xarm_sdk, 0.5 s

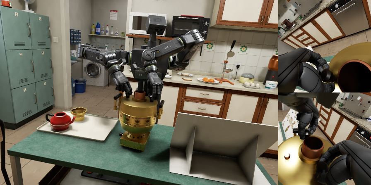R 554 -62 279, -23 30 -93, 80 60 0, 20, tips 13 23 104, 20 55 105, 6 56 104, -8 36 47, -18 35 42. L 568 61 279, -1 0 -100, -82 -57 1, 30, tips 12 -18 104, 20 -60 105, 5 -61 105, -8 -34 54, -18 -33 49. Base. Camera 1371 95 532, -95 -12 -29, -15 99 8
right.set_servo_cartesian([554.0, -61.6, 279.0, -180.0, -22.3, 126.5])
right.set_gripper_position(209)
right.move_thumb(13.4, 23.1, 104.2)
right.move_index(19.8, 55.2, 104.8)
right.move_middle(5.5, 55.9, 104.2)
right.move_ring(-8.2, 35.8, 46.8)
right.move_little(-18.4, 34.9, 42.3)
left.set_servo_cartesian([567.9, 60.9, 278.6, 179.6, 0.0, -55.4])
left.set_gripper_position(314)
left.move_thumb(12.2, -18.3, 104.3)
left.move_index(20.0, -60.1, 105.1)
left.move_middle(5.3, -61.2, 104.9)
left.move_ring(-8.2, -33.7, 54.4)
left.move_little(-17.8, -32.6, 49.3)
base.move(0.0, 0.0, 0.0)

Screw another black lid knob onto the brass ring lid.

right.set_servo_cartesian([554.1, -62.2, 279.2, -180.0, -22.3, 126.5])
right.set_gripper_position(54)
right.move_thumb(15.0, 39.0, 99.3)
right.move_index(18.7, 48.5, 102.9)
right.move_middle(5.2, 48.3, 102.2)
right.move_ring(-8.2, 35.9, 46.6)
right.move_little(-18.1, 35.0, 42.3)
left.set_servo_cartesian([567.6, 59.5, 278.9, 179.8, 0.2, -73.2])
left.set_gripper_position(54)
left.move_thumb(14.2, -37.7, 99.6)
left.move_index(19.0, -50.7, 103.3)
left.move_middle(5.4, -52.5, 102.4)
left.move_ring(-8.2, -34.0, 53.1)
left.move_little(-17.7, -32.6, 48.0)
